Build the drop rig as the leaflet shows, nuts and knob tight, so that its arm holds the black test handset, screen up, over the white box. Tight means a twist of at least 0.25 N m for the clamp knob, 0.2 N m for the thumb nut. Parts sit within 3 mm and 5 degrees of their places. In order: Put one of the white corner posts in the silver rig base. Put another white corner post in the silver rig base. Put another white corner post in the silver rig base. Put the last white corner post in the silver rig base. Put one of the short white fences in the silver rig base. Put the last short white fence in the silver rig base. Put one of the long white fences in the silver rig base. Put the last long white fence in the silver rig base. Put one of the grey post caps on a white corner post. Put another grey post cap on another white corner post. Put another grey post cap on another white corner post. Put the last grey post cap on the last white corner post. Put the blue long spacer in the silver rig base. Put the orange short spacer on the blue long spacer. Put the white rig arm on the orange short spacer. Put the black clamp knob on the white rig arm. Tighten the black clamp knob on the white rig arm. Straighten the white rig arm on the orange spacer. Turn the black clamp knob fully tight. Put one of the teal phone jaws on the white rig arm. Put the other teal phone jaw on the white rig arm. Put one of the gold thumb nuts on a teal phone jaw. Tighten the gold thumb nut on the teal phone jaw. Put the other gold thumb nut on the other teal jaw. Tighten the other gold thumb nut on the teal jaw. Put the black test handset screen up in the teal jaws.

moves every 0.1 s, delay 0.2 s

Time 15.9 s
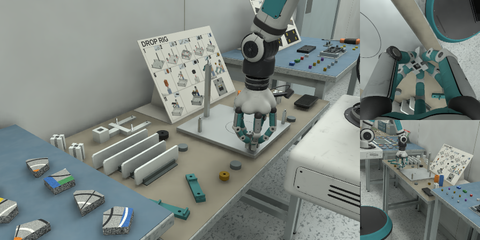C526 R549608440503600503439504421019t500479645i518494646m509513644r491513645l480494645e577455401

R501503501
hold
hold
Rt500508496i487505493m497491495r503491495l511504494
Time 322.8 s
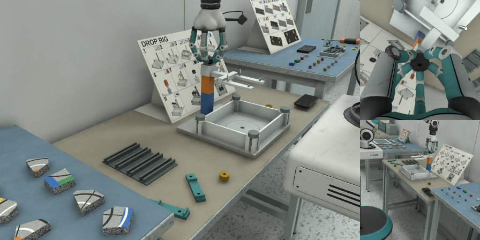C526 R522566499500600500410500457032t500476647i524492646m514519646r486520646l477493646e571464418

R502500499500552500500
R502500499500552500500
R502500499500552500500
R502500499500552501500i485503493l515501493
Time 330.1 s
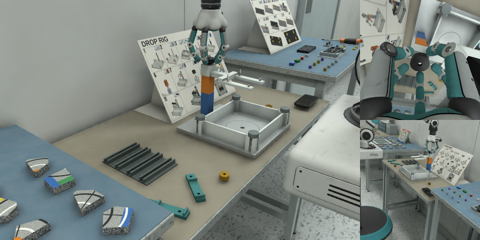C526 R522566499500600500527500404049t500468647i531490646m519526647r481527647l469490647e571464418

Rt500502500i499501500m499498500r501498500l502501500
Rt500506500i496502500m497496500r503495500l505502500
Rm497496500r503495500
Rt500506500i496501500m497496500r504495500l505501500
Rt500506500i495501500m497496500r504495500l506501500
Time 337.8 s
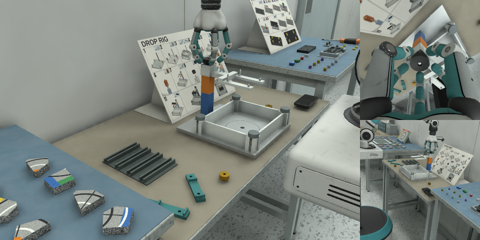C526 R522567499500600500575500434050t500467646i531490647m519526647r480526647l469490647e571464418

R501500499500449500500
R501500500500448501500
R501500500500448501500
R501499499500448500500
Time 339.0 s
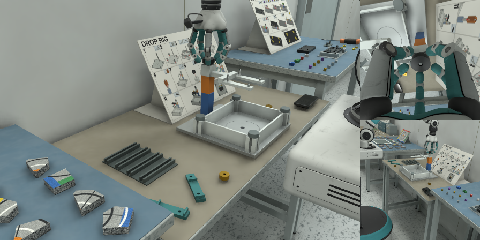C526 R523567498500600500507500600050t500467646i531490647m519526647r480526647l469490647e571464418

R501499500500448500500
R501499500500448500500
R501499500500448500500
R501499500500449500500
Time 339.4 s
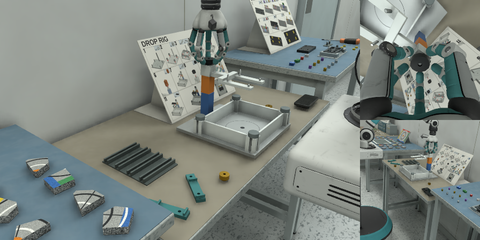C526 R522567498500600500435500576050t500467646i531490647m519526647r480526647l469490647e571464418

R501500499500449500500
R501500499500448500500
R500499500500448500500
R500499500500448500500
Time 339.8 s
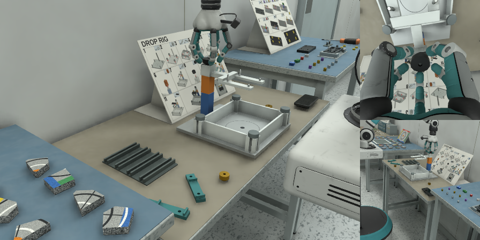C526 R522567499500600500400500508050t500467646i531490647m519526647r480526647l469490647e571464418

R501499499500448500500
R502499499500448501500
R501499499500448501500
R501499499501448500500
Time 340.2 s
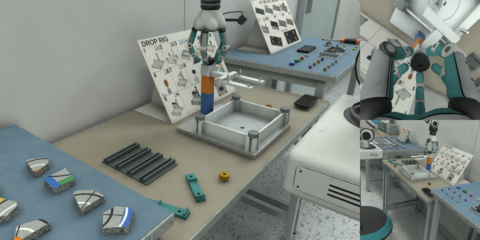C526 R522567499500600500424500435050t500467646i531490647m519526647r480526647l469490647e570464418

R501499499501448500500
R501499500500455500500
R501499500500466500500
R501499500500480500500
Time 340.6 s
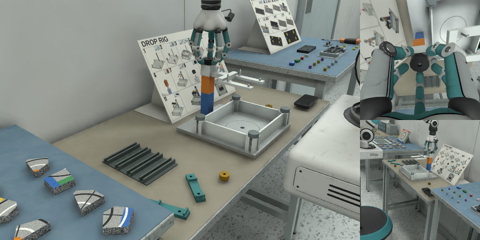C526 R522567498500600500500500400050t500467646i531490647m519526647r480526647l469490647e571464418

R501499499500492500500
hold
hold
Ri499501500m499499500r501499500l501501500
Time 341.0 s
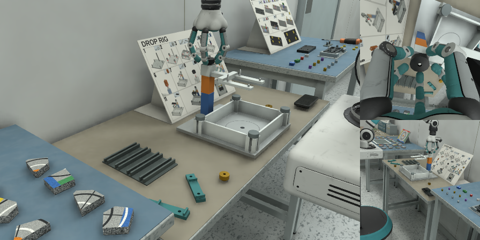C526 R523567499500600500526500403050t500467646i531490647m519526647r480526647l469490647e571464418

Rt500504500i496502500m497496500r503497500l504502500
Rt500505500i495502500r503496500l505502500
Ri495502500m497496500r503496500l505502500
Rt500505500i495502500m497495500r503496500l506502500
Rt500505500i495502500m497495500r503496500l506502500
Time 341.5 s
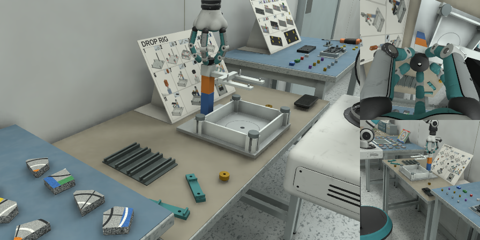C526 R523567499500600500525500403041t500472646i527491647m517523647r483523647l473491647e571464418

Rt500505500i495501500m497495500r503496500l501500499
R501499500t500499500i499500500m500500499r503495500
Rt500505498i493502497m495493496r504495497l509503496
Rt500511495i486504493m490487492r509488493l518506493
Rt500516492i479507488m486481488r513483488l524508488
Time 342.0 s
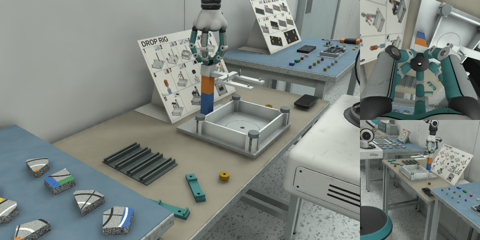C526 R522567499500600500525500403036t500474647i524493647m515521648r485520648l474492647e571464418

Rt500516492i479507488m486481488r513482488
Ri479506488r512482488
Rt500514493
R501499499
R501499499500505500500m485482488
R501499499500512500500
R501499499500521500500
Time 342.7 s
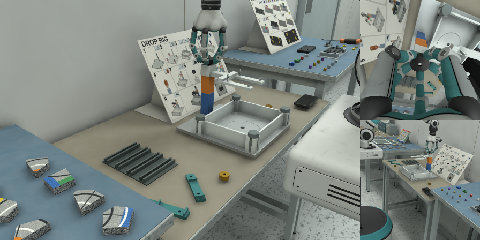C526 R522567499500600500523500403032t500476646i523493646m515519647r486519647l477492647e571464418

R501499499500528500500
R500498499500532500500
R500498500500533500500
R500498500500533500500
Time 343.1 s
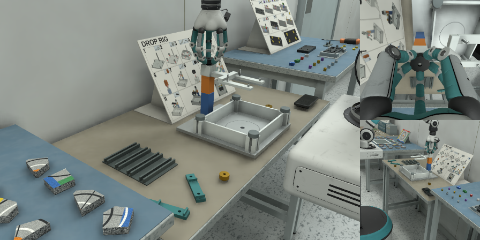C526 R522567499500600500491500400032t500476646i523493646m515519647r486519647l477492647e571464418

R501498499500533500500
R501498499500533500500l521509488
R501498499500533500500
R501498499500533500500
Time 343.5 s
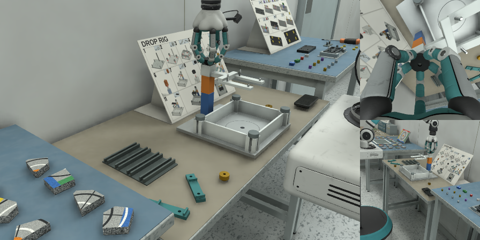C526 R522567499500600500439500421032t500476646i523493646m515519647r486519647l477492647e571464418

R500498499500533500500
R500498499500533500500
R501499500500533500500
R501499500500528500500
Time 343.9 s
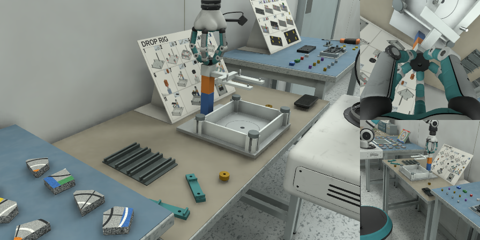C526 R522567499500600500409500460032t500476646i523493646m515519647r486519647l477492647e571464418

R501499499500521500500
R501499499500513500500i479505488m484483488r512482488l521508489
hold
hold
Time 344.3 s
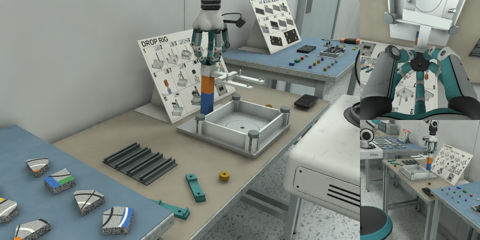C526 R522567498500600500401500490032t500476646i522493646m515519647r486519647l477492647e571464418

hold
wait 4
R501499499500506500500
R501499499500513500500
R501499500500520500500
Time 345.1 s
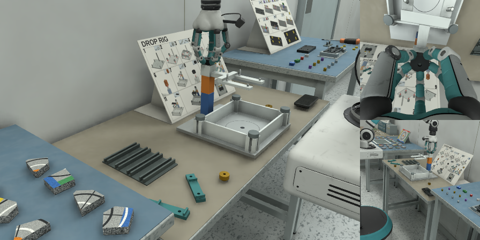C526 R522567498500600500400500492032t500476646i522493646m515519647r486519647l477492647e571464418

R501498500500525500500
R501498500500527500500
R501498500500527501500
R501498499500528501500
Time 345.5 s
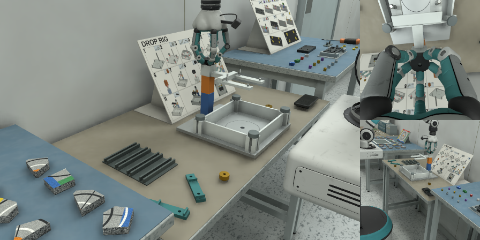C526 R522567498500600500403500524032t500476646i522493646m515519647r486519647l477492647e571464418

R501498499500528500500m483484488r512481487l520509488
R501498499500528500500
R502498499500527500500
R502498499500522500500
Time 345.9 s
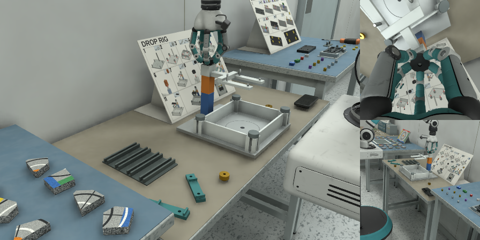C526 R522567498500600500418500557032t500476646i522493646m515520647r486519647l477492647e571464418

R502498499500515500500
R502498499500508500500
hold
hold
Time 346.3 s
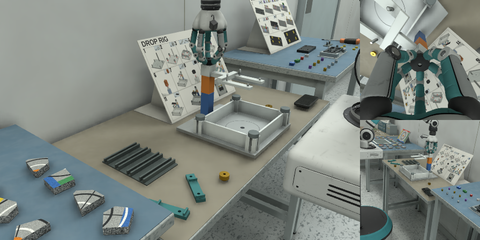C526 R522567498500600501442500582032t500476646i522493646m515520647r486519647l477492647e571464418

Rt500511495i484503492m487487492r509485491l516507493
Rt500504499i494501498m496496498r503495498l505502498
Rt500499500i501500500m500501500r500501500l499500500
hold
Rt500499499m500500499r500500499
Ri500499499m500500499r499500499l499500499
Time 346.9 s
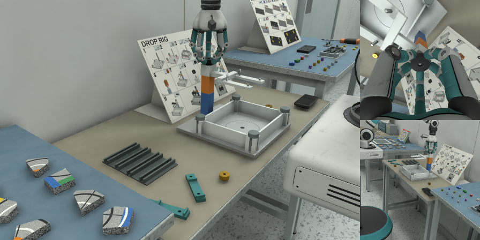C526 R522567498500600501443500582036t500475647i524493647m516521648r485521647l475492647e571464418

Rt500497499i502498499m501501499r498501499l497499499
Rt500493500i507497499m503505499r495505499l494498499
R501499499t500490501i511496500m505508499r494508500l491497500
Rt500489501i511496501m506509500r493509501l490496501
Rl492497500
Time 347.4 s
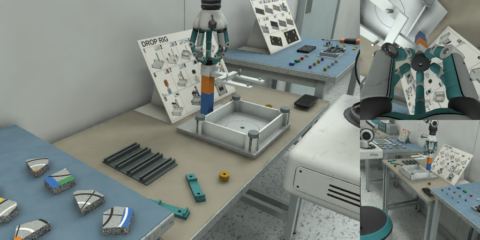C526 R523567498500600500443500582044t500470646i528491646m518524646r483524646l472491646e571464418

Ri504498500r497504500l495498500
Rt500498500
hold
hold
R501499499500497501500
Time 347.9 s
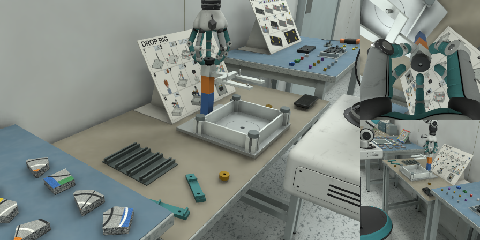C526 R523567498500600500443500582063t500460647i538488646m523532647r477532647l462488646e571464418

R501499500500494501500
R501500500500489500500
R501500500500486500500
R500501500500486500500
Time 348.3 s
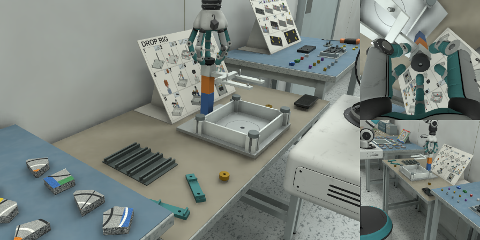C526 R523567498500600500435500576064t500460647i538488646m523532647r476532647l462488646e571464418

R501502500500488500500
R501505500500492500500
R501508500
R500509500
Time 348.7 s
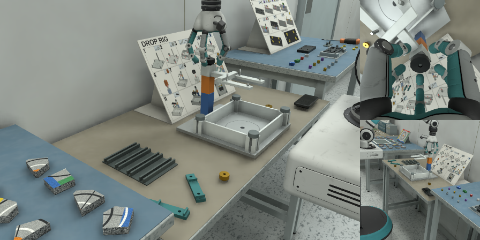C526 R523568499500600500424500565064t500460647i538488646m523532647r476532647l462488646e571464418

R500508499500500500500
R501506499
R501504499
hold
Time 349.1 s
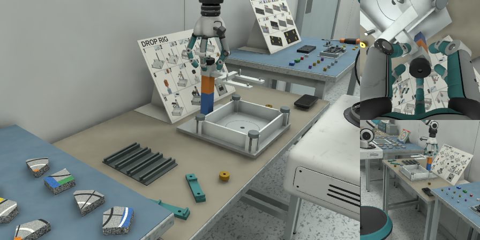C526 R522572499500600500423500564064t500460647i538488646m523532647r476532647l462488646e570465419

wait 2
Rt500504500i497501500m498497500r502497500l503501500
Rt500505500i496501500m497496500r503496500l504502500
Rt500505500i496501500
Rt500505500i496501500m497496500r503496500l504501500
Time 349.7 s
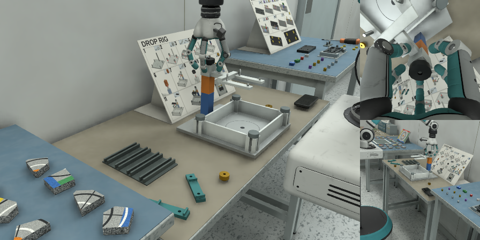C526 R522573498500600500423500564063t500461647i537488646m523532647r477532647l462488646e570465420

R501499499t500505500i496502500m497496500r503496500l504501500
Rt500505500i496502500m497496500r503496500l504501500
Rt500505500i496502500m497496500r503496500l504501500
Rt500505500i496501500m500499500r503496500l504501500
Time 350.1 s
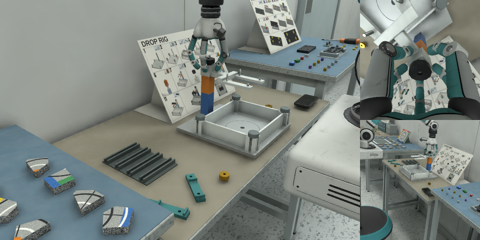C526 R522573498500600500423500564050t500468647i533489646m520527647r480527647l467489646e570465420

Rt500505500i496501500r500500499l504501500
Rt500505500i495501500r499501499l504501500
Rt500505500l504502500
Rt500505500i495501500l504502500
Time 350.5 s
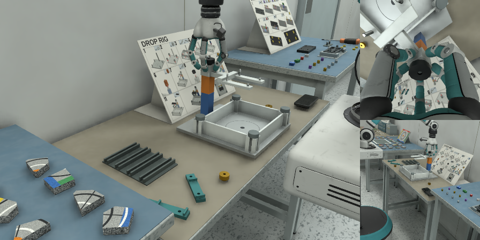C526 R522573498500600500423500564043t500474647i528491646m519526647r482525647l472491646e570465420

Rt500500499i495502500l505502500
Rt500501499i499500500m499499499l501500500
Rt500507496i492502496m494492496r505493497l508502496
Rt500514494i485505491m489485492r509486493l516505491
Rt500517492i480506488m487481490r512482491l521506488
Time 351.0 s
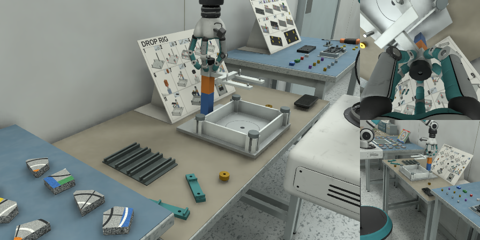C526 R522573498500600500423500564043t500476647i524492647m519526647r481527646l475492647e570465420

Rm489482491r510484492
Rm492482491
R500498500500499500500m493482492r507484493
R500498499500498500500m494482492
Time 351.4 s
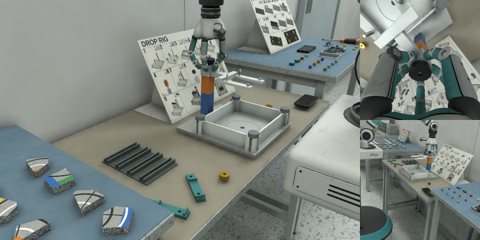C526 R522573498500600500423500564037t500478646i523493646m514524645r485524645l476493646e570465420

R501498499500497500500
hold
R501499499500498500500
Rm496481492r506484493
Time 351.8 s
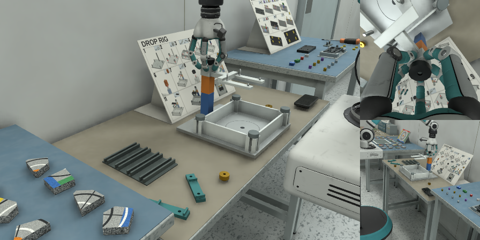C526 R522573498500600500421500562037t500478646i523493646m514524645r485524645l476493646e570465420

hold
Ri480504490r505484493
hold
Rm497480492
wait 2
R501498499500499501500i480504489m498480492r505484493
R501498500500498501500
R501499500501497500500m499479492r504484493l520507489
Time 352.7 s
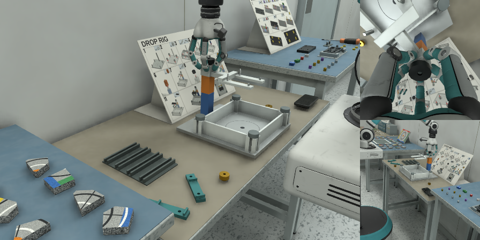C526 R522573498500600500420500560037t500478646i523493646m515524646r484524645l476492646e570465420

hold
hold
hold
R501499500500499500500i479504488m500479492r503484493
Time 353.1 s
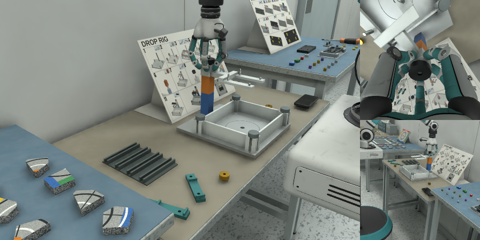C526 R522573498500600500419500559037t500478646i523493646m515524646r484523645l476492646e570465420

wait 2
Rt500508496i489502495m498491497r502492497l510504495
Rt500501500i500501500m499500500r501500500l501500500
Rt500499500i501500500m500501500r500501500l499500500
Rm501500500r499501500
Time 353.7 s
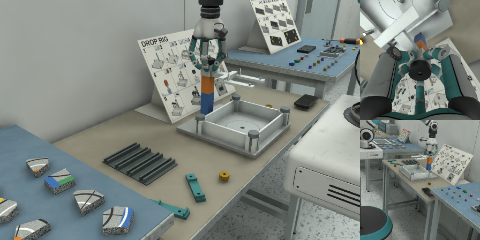C526 R522573498500600500419500558037t500477647i523493646m515524646r484523645l476492646e570465420

Rt500499500i500499500m502500500l499500500
R501499499r499500500
Rt500495499i504498499m504503500r497503500l496498500
Rt500488499i509496500m508507500r494507501l492497500
Rt500490500m509507500r494507501
Rt500494500i505498500m505504500r496504500
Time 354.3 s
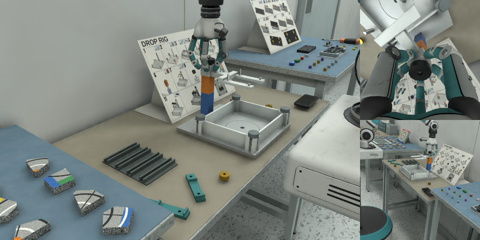C526 R522573498500600500418500558043t500474647i526492646m517527646r483526646l474492646e570465420

Rt500499500m501500500r498501500
Rm498498500r500499500
Rm498497500
Rm498497500r502498500
Rm498497500r502498500
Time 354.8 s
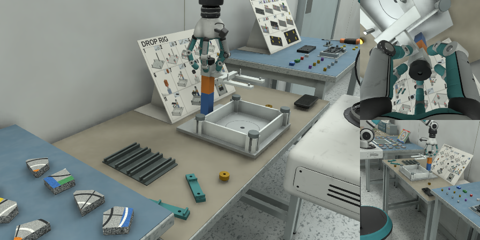C526 R522573498500600500418500558059t500465646i533489646m523531646r477531646l467489646e570465420

R501497499r502498500
R501494499
R501491500500499500500
R501490500
R501490499500499500500
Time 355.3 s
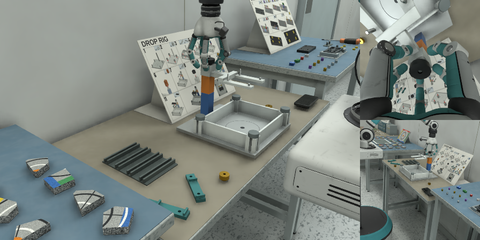C526 R522571498500600500418500558055t500465646i533489646m521528646r479529646l467489646e570465419

R501491499
R500493499
hold
hold
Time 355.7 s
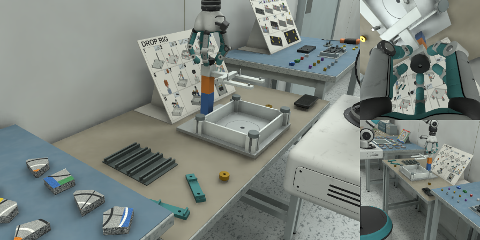C526 R522567498500600501418500557054t500465646i533489646m521528646r480529646l467489646e571464418

R501499499
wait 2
R501499500t500503500i498501500m498498500r501498500l503501500
R501499501t500505500i496501500m498497500r502497500l504502500
Rm498497500l504502500
Rt500505500i496501500m498497500r502497500l504502500
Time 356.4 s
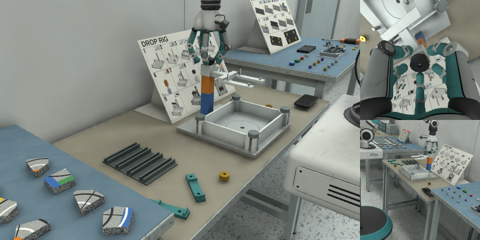C526 R522567498500600500418500557052t500466646i532490646m520527646r480528646l468489646e571464418

Rt500505500i497501500m498497500r502497500l505501500
Ri497501500m498497500r502497500l505501500
Rt500505500i496501500m498497500r502497500l505501500
Rt500505500m497497500r502497500l505502500
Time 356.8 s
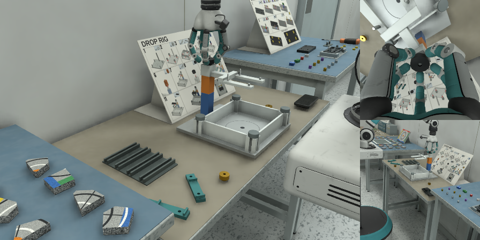C526 R522567498500600500418500557041t500473646i528491646m517524646r483524646l474491647e571464418

R501499500500504500500t500502500i496501500m497497500r502497500l505502500
R501498500500510500500t500499500i496501501m497497501r502497501l500500499
R501499500500516501500t500502499i499501500m500499500r500499500l503500499
R501499500500521501500t500510496i490505495m494491495r506492495l512503494
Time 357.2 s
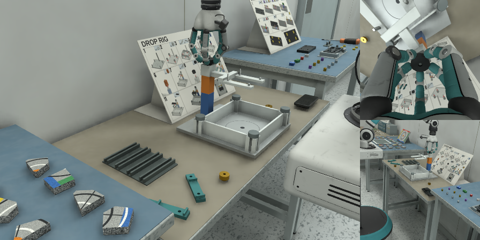C526 R522567499500600500420500560036t500475647i525491647m515521647r484522646l476493647e571464418

R501499500500523500500t500516493i482508490m489485490r511485490l521506490
R500499500500522500500i482508489m487485489l520505489
R500499500500518500500t500514493i481508489m486485489r510485491l521504489
R500499500500514500500t500516491i479509487m485483487r512484489l523504487
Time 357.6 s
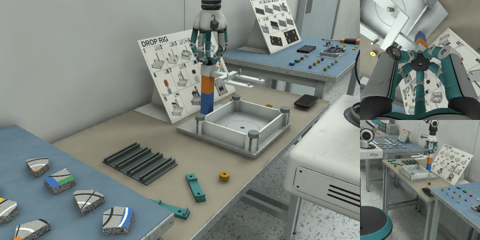C526 R523567498500600500442500582032t500477646i524491646m516520646r486520645l477494646e571464418

Rt500518491i477510486m484481486r513482488l526505486
Rt500518490i476510485m483480485r514481487l527505484
hold
Ri476511485
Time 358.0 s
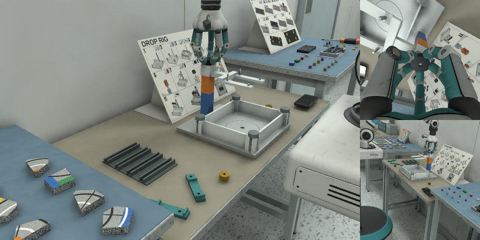C526 R523567498500600500456500590032t500477646i523490646m515519646r486520645l477495646e571464418

R500498500501501501500
R500498500501504501500
R500499501500508500500
R500499500500512500500
R501499500500515501500
R501499500500513501500
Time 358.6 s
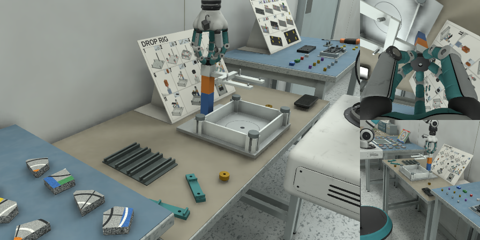C526 R523567498500600500462500592031t500477646i523491646m515519646r486519645l477494646e571464418

R501499501500510500500t500518490i477511485m483481485r515482487l527504484
hold
R501499500501502500500
hold
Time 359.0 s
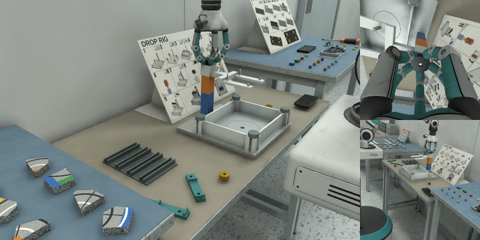C526 R522567498500600500481501598031t500477646i523491646m515519646r486520645l477494646e571464418

hold
R501499501500508501500
R501499501500515501500i477512485m482481485l528503484
R501499501500518500500
